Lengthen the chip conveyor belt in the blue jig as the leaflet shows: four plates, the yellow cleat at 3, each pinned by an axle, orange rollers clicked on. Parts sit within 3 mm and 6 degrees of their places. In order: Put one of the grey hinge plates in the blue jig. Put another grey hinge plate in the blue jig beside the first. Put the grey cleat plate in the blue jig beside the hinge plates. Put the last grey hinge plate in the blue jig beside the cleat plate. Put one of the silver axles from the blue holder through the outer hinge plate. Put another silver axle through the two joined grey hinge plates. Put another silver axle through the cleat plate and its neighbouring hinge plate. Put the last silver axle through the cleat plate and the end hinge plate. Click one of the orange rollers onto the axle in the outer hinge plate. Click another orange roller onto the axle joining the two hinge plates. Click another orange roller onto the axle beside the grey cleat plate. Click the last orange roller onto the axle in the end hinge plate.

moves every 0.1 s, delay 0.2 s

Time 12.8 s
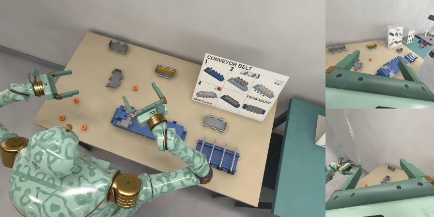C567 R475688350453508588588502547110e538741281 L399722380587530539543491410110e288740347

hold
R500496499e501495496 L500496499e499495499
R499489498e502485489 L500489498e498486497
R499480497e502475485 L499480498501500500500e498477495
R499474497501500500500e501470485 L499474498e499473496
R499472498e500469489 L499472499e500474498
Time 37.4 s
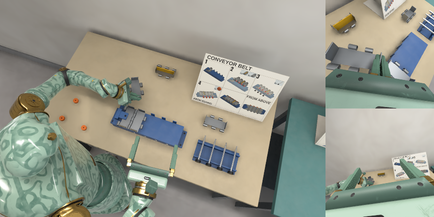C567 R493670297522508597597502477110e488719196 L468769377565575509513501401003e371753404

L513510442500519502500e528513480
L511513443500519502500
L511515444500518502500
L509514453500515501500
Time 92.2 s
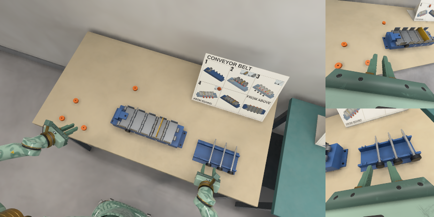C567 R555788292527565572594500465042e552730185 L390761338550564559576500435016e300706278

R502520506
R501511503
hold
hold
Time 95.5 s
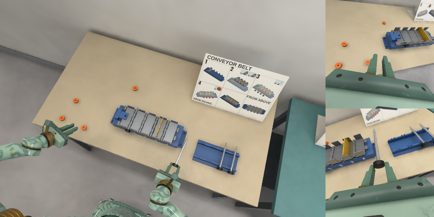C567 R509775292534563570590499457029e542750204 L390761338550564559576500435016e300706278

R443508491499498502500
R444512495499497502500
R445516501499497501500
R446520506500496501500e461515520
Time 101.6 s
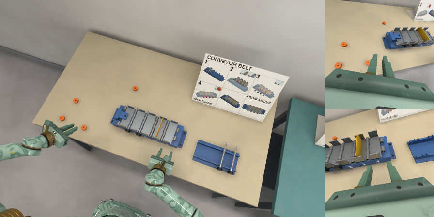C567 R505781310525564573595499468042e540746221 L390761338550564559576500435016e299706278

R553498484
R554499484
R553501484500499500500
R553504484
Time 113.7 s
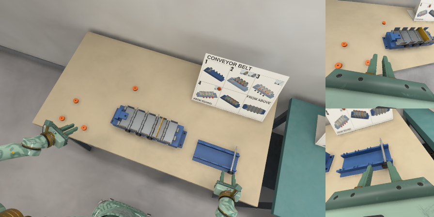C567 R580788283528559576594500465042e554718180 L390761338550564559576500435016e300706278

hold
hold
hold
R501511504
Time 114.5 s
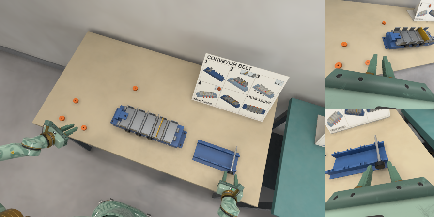C567 R583795285529559576593499464042e554722184 L390761338550564559576500435016e300706278

R500503500
hold
R500499500501500500460
R500499500501500500460
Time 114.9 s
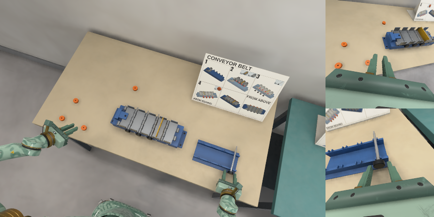C567 R583799286530559575593499464042e553726186 L390761338550564559576500435016e300706278

R499500500500500500471
hold
R499498500
R499486499
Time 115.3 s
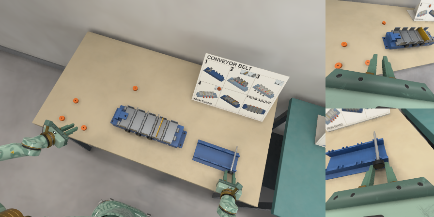C567 R583799286530558576593499464029e553726186 L390761338550564559576500435016e300706278

R498474497
R497469494
R497473492
R499484494
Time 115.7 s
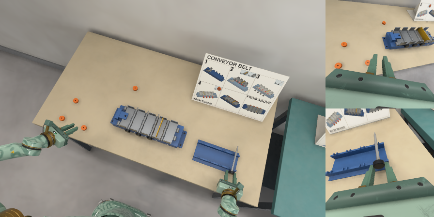C567 R583791285530558576593499464029e554720183 L390761338550564559576500435016e300706278

hold
R500499500
hold
R497498500
R484498500
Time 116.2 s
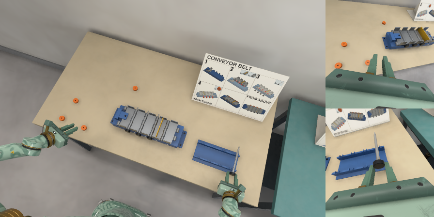C567 R582787283530558576593499464029e554718181 L390761338550564559576500435016e300706278

R469498500
R456499499
R450499498
R448500496500501500500
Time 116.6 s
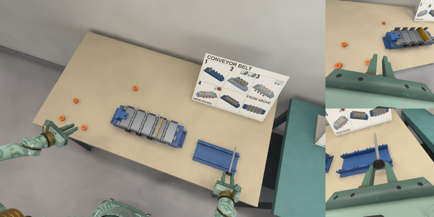C567 R576787283530558575593499464029e554718180 L390761338550564559576500435016e300706278

R447500494
R448501492500501501500e500505507
R448502491500502501500
R448502491
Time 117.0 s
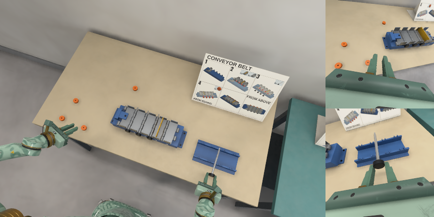C567 R554787282531558575593499463029e554720179 L390761338550564559576500435016e300706278

R448504490500502500500
R448504490
R447504490499501501500
R447504493499501501500
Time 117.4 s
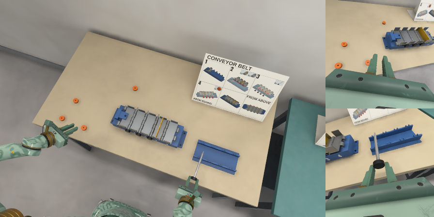C567 R532788278533559574592500460029e554725185 L390761338550564559576500435016e300706278

R447505497
R447506502e480540536
R447505507500498500500
R449504515499496500500
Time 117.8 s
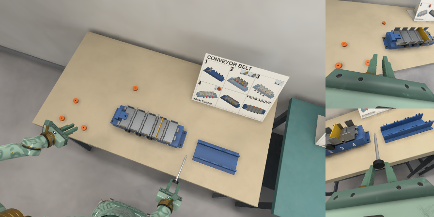C567 R510789275534560573591500458029e549739195 L390761338550564559576500435016e300706278

R452504520499495501500
R460503522500495501500
R471501519501495500500
R485500511
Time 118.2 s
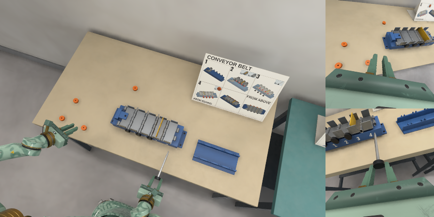C567 R488792280530561574593500462029e538754210 L390761338550564559576500435016e300706278

hold
R499499500
hold
hold
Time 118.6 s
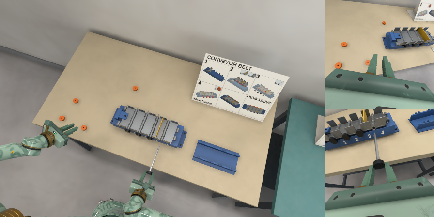C567 R480792286527560575594500466029e532758217 L390761339550564559576500435016e300706278

hold
hold
R503503506503500499500
R505506513506501497500
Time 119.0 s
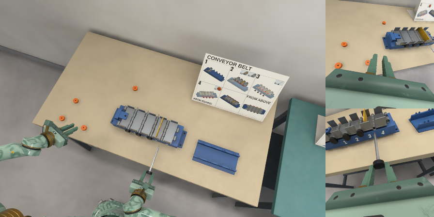C567 R480792286527560575594500467029e532758217 L390761338550564559576500435016e300706278

R506504515506501498500
R505501514
R505500512
R504499511
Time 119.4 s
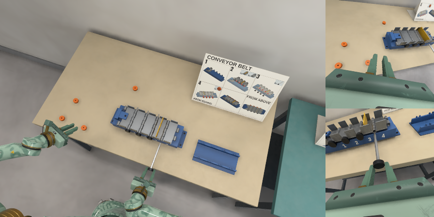C567 R482794291529555579594500466029e532758218 L390761339550564559576500435016e300706278

Re501495506
R501498502
hold
hold
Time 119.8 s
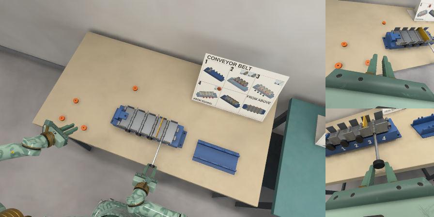C567 R483794295529555579594500466029e532755221 L390761339550564559576500435016e300706278

R502499506
R505500514
R508499520
R510499524
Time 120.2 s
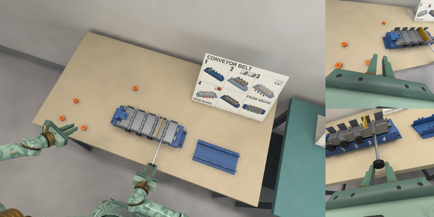C567 R484794296529555579594500466029e533755221 L390761338550564559576500435016e300706278

R511499528
R511499531
R511499532
R512499531
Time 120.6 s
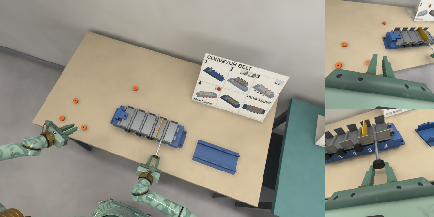C567 R488794308529555579594500466029e533752226 L390761338550564559576500435016e300706278

R510499527
R509499523
R507499517
R504500512
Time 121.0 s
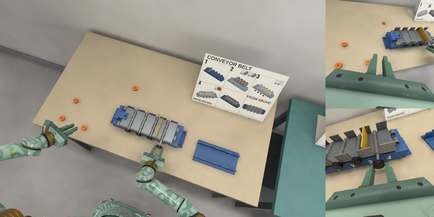C567 R493794320529555579594500466029e531748231 L390761338550564559576500435016e300706278

R502500506
R501500502
hold
hold
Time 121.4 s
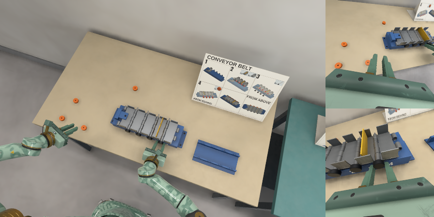C567 R495794325529555579594500466029e530747234 L390761338550564559576500435016e300706278

R500500500500500500513 L499512506500496500533
L498526514500491500500
L498538519500487500500
R500499499 L497543520500486500500
R498496493 L497544519500486500500
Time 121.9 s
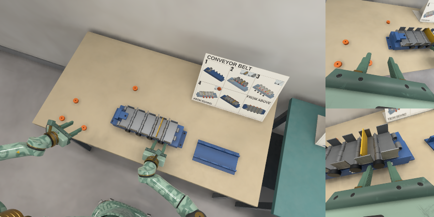C567 R495794325529555579594500466042e530747234 L389768342544564562582500442049e302707281

R496492488e504497497 L496543517500486500500
R495491487 L497537514500488500500
R496492489 L497529511500491500500
R498496493 L498516506501495500500
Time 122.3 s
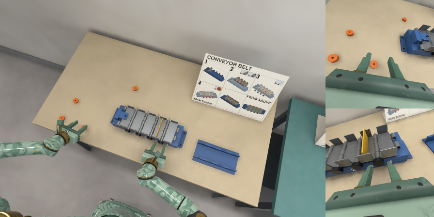C567 R494792322529555579594500466042e531746233 L388787350531565570591500460049e312713291

R499498497 L499505501
L500500499500499500500
hold
hold
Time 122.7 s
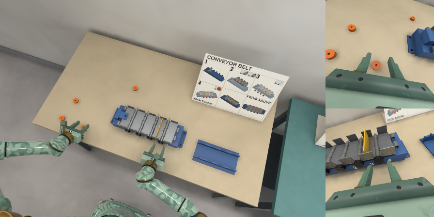C567 R493791319529555579594500466042e532746232 L387793353526564572594500465049e316718294

hold
L499508500
L498516501
L498520500
L498518500e506507503
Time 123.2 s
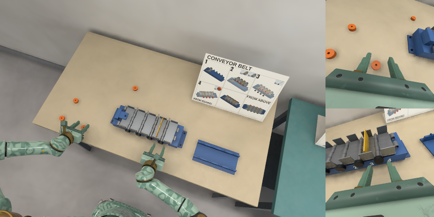C567 R493791319529555579594500466042e532746232 L387794353526564572594500466049e316718295

L499511500
hold
hold
L499501500500500500460
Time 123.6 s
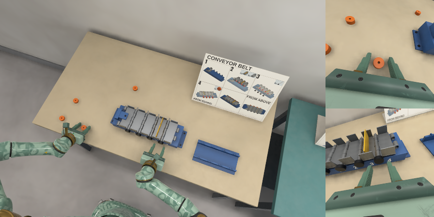C567 R493791319529555579594500466042e532746232 L387801353526564572594500466048e319721296

L499501500500500500460
L500501499499500500460
L500501500499501499490
L500499500500501499490
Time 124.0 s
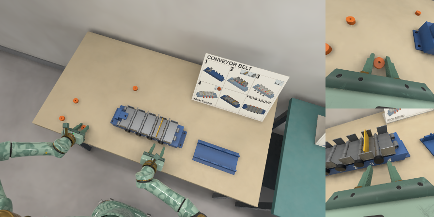C567 R493791319529555579594500466042e532746232 L386801353526564572594501466029e319721296

L500489500500500500490
L500478500
L500473500
L500476499
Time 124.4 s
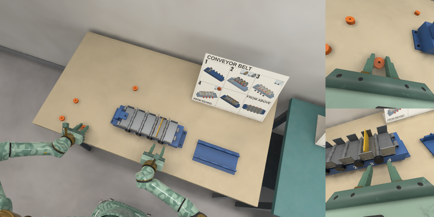C567 R493791319529555579594500466042e532746232 L386800353527564572594500465029e318721295

L500485500
hold
hold
hold
